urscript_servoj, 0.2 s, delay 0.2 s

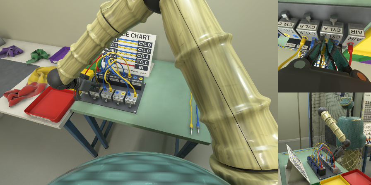R joints 122 -16 58 100 89 76 -41, 628 258 913, 55 -30 -78, 48 87 0, 12. Torso joints 602. Camera 127 1 1447, 65 1 -76, 2 -100 0
servoj([2.1228, -0.2762, 1.0100, 1.7412, 1.5524, 1.3238, -0.7116])
rq_move(227)
set_torso([0.602])

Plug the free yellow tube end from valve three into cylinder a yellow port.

servoj([2.1161, -0.2759, 1.0074, 1.7428, 1.5503, 1.3180, -0.7110])
rq_move(255)
